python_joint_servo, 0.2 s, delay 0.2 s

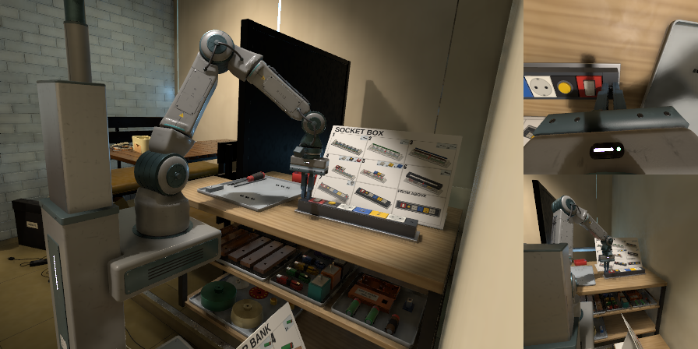R joints -7 24 -50 114 24 53 110, 421 -241 58, -1 1 -100, -25 97 1, 8. Torso joints 463. Base. Camera -367 -729 323, 74 64 -22, 66 -75 5
arm.servo_j([-0.129, 0.427, -0.879, 1.994, 0.413, 0.919, 1.919])
arm.gripper.move(0.008)
torso.move(0.463)
base.move(0.000, 0.000, 0.000)

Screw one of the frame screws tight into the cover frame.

arm.servo_j([-0.245, 0.493, -1.042, 1.999, 0.523, 0.951, 2.488])
arm.gripper.move(0.000)
